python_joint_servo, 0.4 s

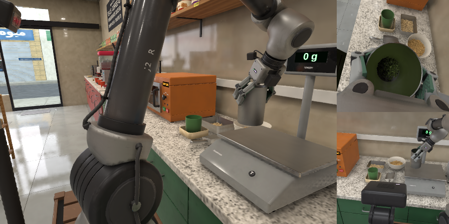R joints -13 12 98 37 60 98, 771 109 1126, 11 56 -82, 98 -20 0, 87. Camera 215 -398 1255, 41 88 -25, 90 -43 -1
arm.servo_j([-0.220, 0.209, 1.704, 0.646, 1.051, 1.711])
arm.gripper.move(0.087)

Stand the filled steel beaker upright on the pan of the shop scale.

arm.servo_j([-0.069, 0.266, 1.677, 0.656, 1.076, 1.617])
arm.gripper.move(0.078)
